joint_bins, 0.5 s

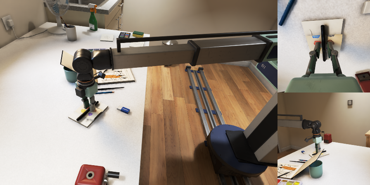R joints -16 86 288 294 0 -86 -50, 1052 278 33, 0 0 -100, -91 42 0, 22. Torso joints 593. Camera 844 788 564, -1 -77 -63, -99 -7 9

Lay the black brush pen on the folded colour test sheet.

128 139 118 118 128 117 128 174 128
